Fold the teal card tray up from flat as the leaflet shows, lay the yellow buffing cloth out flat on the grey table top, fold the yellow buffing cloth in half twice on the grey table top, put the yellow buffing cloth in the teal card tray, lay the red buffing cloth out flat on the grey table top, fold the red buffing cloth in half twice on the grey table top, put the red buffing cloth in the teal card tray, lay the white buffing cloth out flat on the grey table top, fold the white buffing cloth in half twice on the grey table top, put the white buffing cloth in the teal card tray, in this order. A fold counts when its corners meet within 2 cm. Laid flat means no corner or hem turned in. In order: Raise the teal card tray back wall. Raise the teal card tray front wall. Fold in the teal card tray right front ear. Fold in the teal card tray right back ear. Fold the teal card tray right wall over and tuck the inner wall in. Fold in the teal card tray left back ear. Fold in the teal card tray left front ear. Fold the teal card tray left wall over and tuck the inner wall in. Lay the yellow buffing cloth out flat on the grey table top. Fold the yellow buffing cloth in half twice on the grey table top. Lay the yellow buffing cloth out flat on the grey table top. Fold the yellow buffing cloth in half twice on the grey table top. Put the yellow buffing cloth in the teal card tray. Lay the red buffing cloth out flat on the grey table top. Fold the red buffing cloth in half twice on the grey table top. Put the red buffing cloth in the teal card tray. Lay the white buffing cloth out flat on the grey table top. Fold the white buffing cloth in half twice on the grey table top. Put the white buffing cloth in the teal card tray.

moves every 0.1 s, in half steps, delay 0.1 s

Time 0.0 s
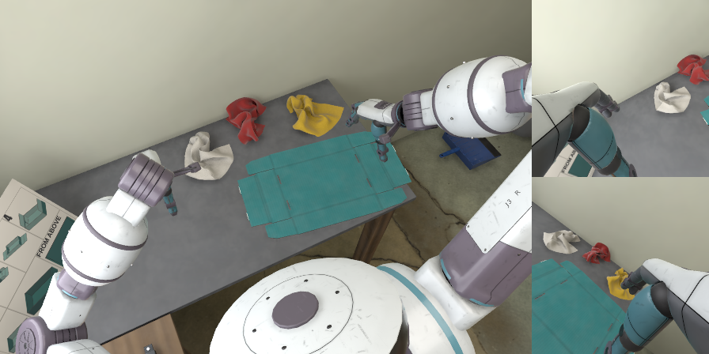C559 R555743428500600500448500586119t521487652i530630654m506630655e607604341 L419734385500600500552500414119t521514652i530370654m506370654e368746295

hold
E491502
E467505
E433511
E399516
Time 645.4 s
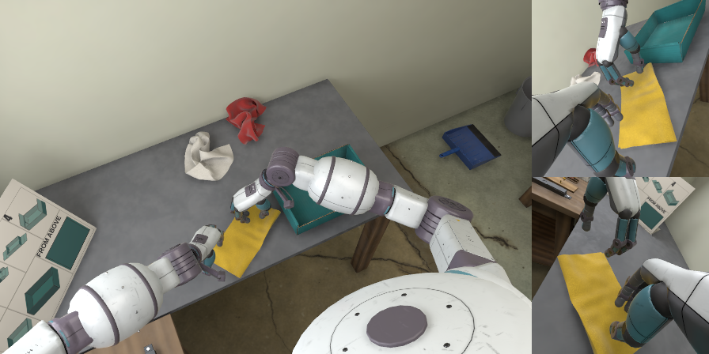C559 R474804400508600500401508491027t522534653i530581654m506581654e601760370 L445800364499600498481498402071t521488653i530396654m506396654e372695260

R511498526503526499500t500501500m500497500 L526516478498508499500
R509504521501526498500t500504500m500496500 L524518477498508499500t501501500i500499500m500499500
R507508517501522498500t499500500m500501500 L518520483500508500500
R505516512503518499500t500504499i500497499m500500499 L511524488t500501500
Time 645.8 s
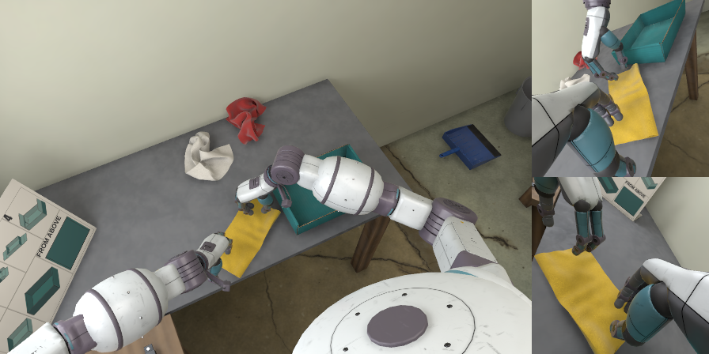C559 R476804405509600498401509510022t522536653i530578654m506579654e603761369 L450803359499600497475497403073t521489653i530395654m506395654e373697260

R502524505502516501500t500501500i500499500m500499500 L506530494500502500500
R500530500500512500500m500499500 L501532498
R499526497500508500500t500503500i500498500m500499500 L502526501e504510509
R500516500t500499500i500501500 L502514501
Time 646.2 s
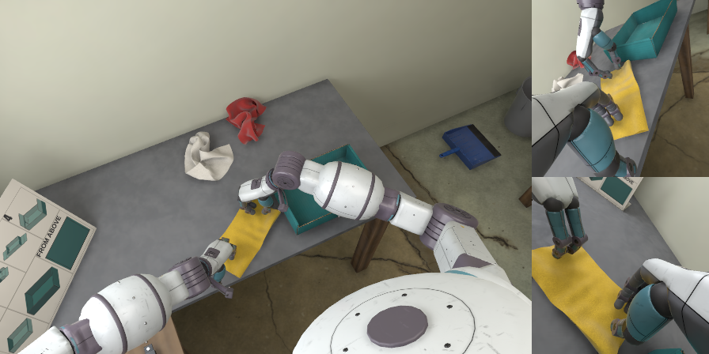C559 R477809406509600497403509522020t522538653i530577654m506578654e604763366 L452809357499600497473497404074t521489653i530395654m506395654e373701260

Rt500499500i501500500 L500506500
Rt500503500i500498500m500499500
Rt500499500i500501500m500501500
Rt500503499i500498499m500499500
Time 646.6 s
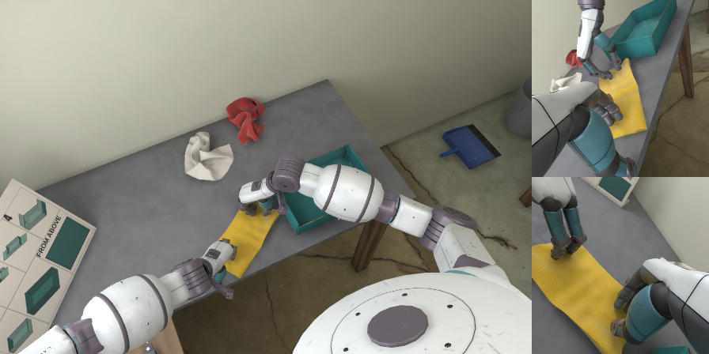C559 R477811406509600498403509523018t522539653i530576654m506578654e604764366 L452811357499600497473497404074t521489653i530395654m506395654e374701261

R500502500500502500500t500499501i500502501m500500501
R501506498 L498500499498500499500
R500506496502502501500
Ri500502500
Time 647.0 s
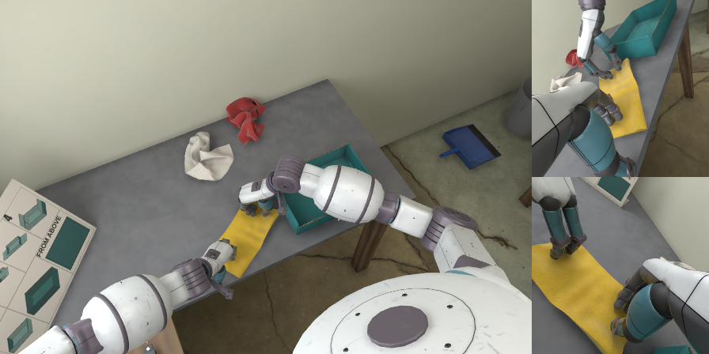C559 R477811406509600498403509524018t522539653i530576655m506578655e604764365 L452811357499600497472497404074t521489653i530395654m506395654e374701261

hold
R500506500i500503501
R497504501498498499500i500503501 L501502498500496500500m501500501
R495504502498494499500 L504502497500494500500
